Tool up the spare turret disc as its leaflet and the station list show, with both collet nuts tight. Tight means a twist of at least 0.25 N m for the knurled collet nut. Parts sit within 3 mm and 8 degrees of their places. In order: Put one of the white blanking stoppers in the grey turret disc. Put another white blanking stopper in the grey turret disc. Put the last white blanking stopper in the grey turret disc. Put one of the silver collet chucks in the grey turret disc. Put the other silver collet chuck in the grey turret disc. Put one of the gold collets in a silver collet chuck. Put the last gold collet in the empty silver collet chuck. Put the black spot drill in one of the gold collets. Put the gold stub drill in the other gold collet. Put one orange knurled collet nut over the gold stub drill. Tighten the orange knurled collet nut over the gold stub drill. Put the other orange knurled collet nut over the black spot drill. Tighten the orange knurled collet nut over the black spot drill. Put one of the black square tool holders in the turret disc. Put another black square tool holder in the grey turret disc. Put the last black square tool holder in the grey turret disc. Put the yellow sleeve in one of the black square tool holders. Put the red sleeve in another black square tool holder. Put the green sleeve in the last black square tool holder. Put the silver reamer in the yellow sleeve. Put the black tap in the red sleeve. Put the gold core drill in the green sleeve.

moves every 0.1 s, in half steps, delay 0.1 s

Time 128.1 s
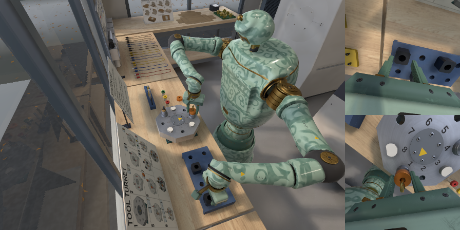C547 R526679423501600499408501540041e503602490 L535683309500600500472500596048e607617308

R504498501501620496500
R506498501501612496500
R506498501501572496500
R506498501500526498500
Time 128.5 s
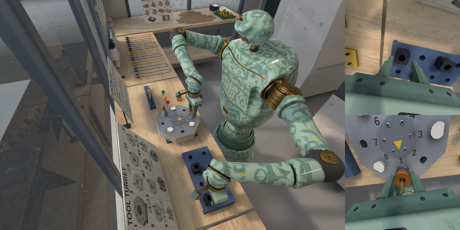C547 R526679424501600499472501596041e507593487 L535683309500600500472500596048e607617308

hold
hold
R504498501498498500512
hold
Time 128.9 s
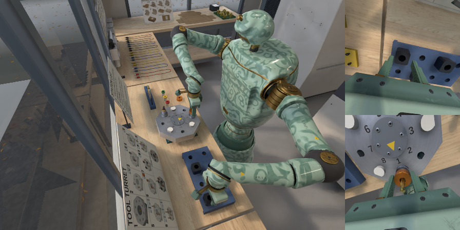C547 R526679424501600499484501599041e507591487 L535683309500600500472500596048e607617308

hold
hold
R502498500500492500500
R500498498500450500500
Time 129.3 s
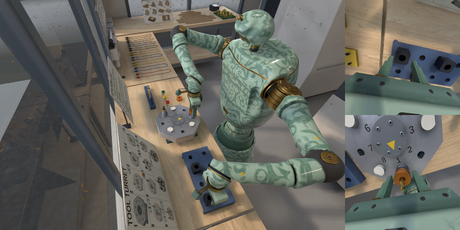C547 R526679424501600498483502599053e507591487 L535683309500600500472500596048e607617308

R498500498500406502500
R498500500500384502500
R500500500500380502500
R502500498500378502500
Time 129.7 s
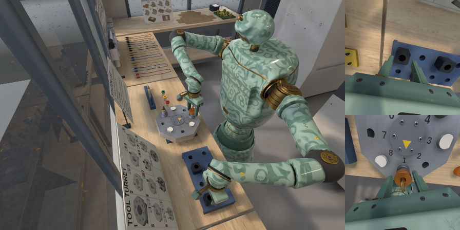C547 R526679423502600499432502573053e505598489 L535683309500600500472500596048e607617308

R504500499499380504500
R502500500497380503500e492546508
R502500502500380502500
R502500502500380502500
